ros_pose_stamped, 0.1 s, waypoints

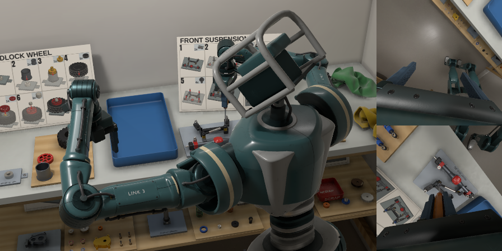R 484 -228 160, 0 0 -100, -50 87 0, 20. L 339 372 308, 0 0 -100, 0 -100 0, 110. Base. Camera -733 849 1213, 65 -49 -58, -61 -79 -3
right_pose: {position: {x: 0.4843, y: -0.2276, z: 0.1599}, orientation: {x: -0.256, y: 0.967, z: -0.002, w: 0.000}}
right_gripper: {position: 0.0202}
left_pose: {position: {x: 0.3391, y: 0.3719, z: 0.3079}, orientation: {x: 1.000, y: 0.001, z: 0.000, w: 0.001}}
left_gripper: {position: 0.1100}
base: {forward: 0.0000, left: 0.0000, turn_left: 0.000}

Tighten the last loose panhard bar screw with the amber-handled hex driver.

right_pose: {position: {x: 0.4851, y: -0.2287, z: 0.1599}, orientation: {x: -0.663, y: 0.749, z: -0.002, w: 0.001}}
right_gripper: {position: 0.0155}
left_pose: {position: {x: 0.3388, y: 0.3711, z: 0.3078}, orientation: {x: 1.000, y: 0.001, z: 0.000, w: 0.000}}
base: {forward: 0.0002, left: 0.0004, turn_left: 0.000}
